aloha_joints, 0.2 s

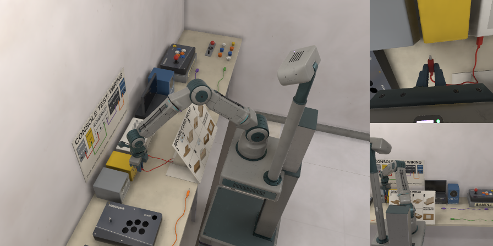R joints -18 46 23 83 -20 55 44, 557 318 131, 0 0 -100, 4 -100 0, 12. Torso joints 595. Base. Camera 28 1195 1505, 22 -66 -72, -94 -33 1
[-0.315, 0.800, 0.398, 1.456, -0.345, 0.959, 0.767, 0.11, 0.595, 0.000, 0.000, 0.000]

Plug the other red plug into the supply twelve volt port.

[-0.367, 0.857, 0.390, 1.401, -0.355, 0.949, 0.785, 0.06, 0.595, 0.000, 0.000, 0.000]
